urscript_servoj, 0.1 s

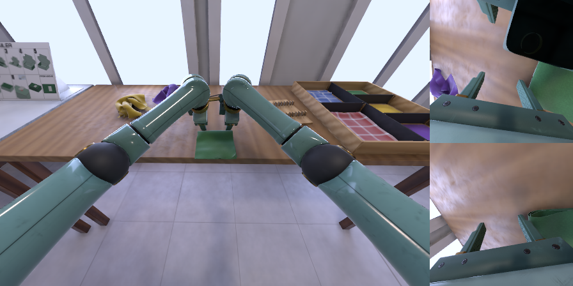R joints 93 3 -53 56 63 -97 -20, 786 -58 39, 54 4 -84, -84 3 -54, 70. L joints 94 2 -55 56 64 -95 -19, 785 48 41, 55 -5 -84, -84 -3 -55, 70. Torso joints 129. Base. Head 0 42. Camera 255 0 384, 74 0 -67, 0 -100 0
servoj([1.6147, 0.0489, -0.9200, 0.9777, 1.1047, -1.6880, -0.3430]) # right
rq_move(92) # right
servoj([1.6322, 0.0406, -0.9585, 0.9697, 1.1197, -1.6658, -0.3290]) # left
rq_move(93) # left
set_torso([0.129])
set_base([0.000, 0.000, 0.0000])
set_head([0.0004, 0.7325])

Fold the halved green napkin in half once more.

servoj([1.6255, 0.0505, -0.9077, 0.9847, 1.1215, -1.7077, -0.3371]) # right
rq_move(167) # right
servoj([1.6444, 0.0415, -0.9487, 0.9751, 1.1346, -1.6903, -0.3237]) # left
rq_move(167) # left
set_head([0.0022, 0.7326])
